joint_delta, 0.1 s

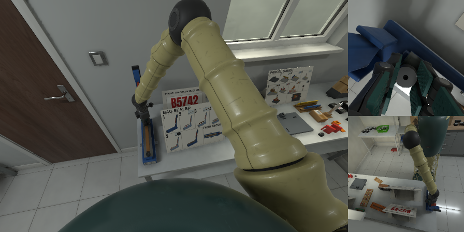R joints 115 -11 27 92 -54 -27 135, 739 108 108, 12 1 -99, -91 -40 -12, 23. Torso joints 804. Base. Head -8 49. Camera 128 -11 849, 65 -9 -76, -13 -99 0

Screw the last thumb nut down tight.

R518470467507570536670495 T499 B500500500 E499499
